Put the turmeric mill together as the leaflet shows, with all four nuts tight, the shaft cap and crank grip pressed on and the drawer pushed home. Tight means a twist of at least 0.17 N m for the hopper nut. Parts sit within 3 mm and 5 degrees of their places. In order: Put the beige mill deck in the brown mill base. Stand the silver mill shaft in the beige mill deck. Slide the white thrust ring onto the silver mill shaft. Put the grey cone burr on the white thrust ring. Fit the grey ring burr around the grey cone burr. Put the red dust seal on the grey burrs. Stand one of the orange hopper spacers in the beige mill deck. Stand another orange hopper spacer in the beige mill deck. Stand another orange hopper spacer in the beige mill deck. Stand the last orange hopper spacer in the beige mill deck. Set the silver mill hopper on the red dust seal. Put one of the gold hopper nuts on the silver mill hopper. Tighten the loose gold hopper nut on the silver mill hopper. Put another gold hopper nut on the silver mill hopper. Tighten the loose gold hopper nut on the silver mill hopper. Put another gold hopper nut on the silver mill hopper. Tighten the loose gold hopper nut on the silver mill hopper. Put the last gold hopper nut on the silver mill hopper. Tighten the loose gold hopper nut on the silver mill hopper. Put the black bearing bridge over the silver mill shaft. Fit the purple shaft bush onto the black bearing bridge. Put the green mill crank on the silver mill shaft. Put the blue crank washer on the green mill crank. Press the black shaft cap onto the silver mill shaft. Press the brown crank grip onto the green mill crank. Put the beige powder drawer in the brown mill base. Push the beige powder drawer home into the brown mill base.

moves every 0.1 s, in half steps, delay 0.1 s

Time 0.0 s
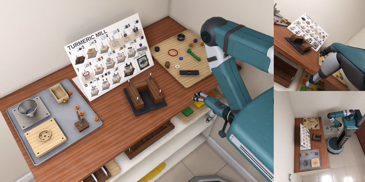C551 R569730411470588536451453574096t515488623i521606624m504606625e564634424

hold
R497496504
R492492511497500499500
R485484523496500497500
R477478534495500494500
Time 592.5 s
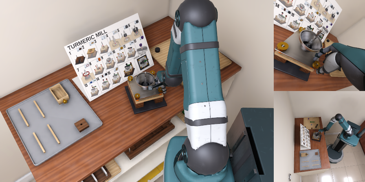C551 R525730440500600500488500599001t501535625i529557625m507544573e536593386

Rt513509499i493489496
Rt513508499i494490496
Rt513509498i494490496
Rt513511497i494490495
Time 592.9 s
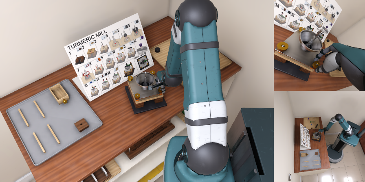C551 R525730440500600500488500599003t505533625i526558626m507544573e536593386

Rt513512496i494489495
Rt512513495i494488495
Rt512514495i495487495
hold
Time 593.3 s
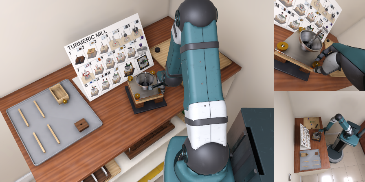C551 R525730440500600500488500599008t512530625i519562626m507544573e536593387

Rt509516495
Rt503499499i498503500
Rt502495499i499506500
Rt501495500i499506500
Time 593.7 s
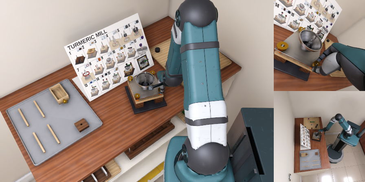C551 R525730440500600500488500599011t516528624i515564625m507544573e536593387

Rt496496500i503504500
Rt489500500i510500500
Rt484505500i515495500
Rt485508500i514493500
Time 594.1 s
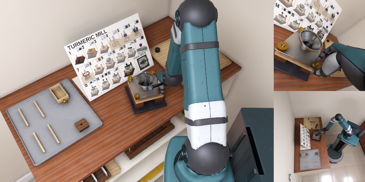C551 R525730440500600500488500599015t507525625i524567626m507544573e536593386

Rt494510500i506491500
Rt504513499i497488498
Rt511515498i492484496
Rt514510499i493488496
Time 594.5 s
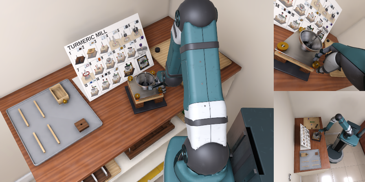C551 R525730440500600500488500599000t502535625i529557625m507544573e536593386

hold
Rt513509498i494490495
Rt513510497i494490495
Ri493489495
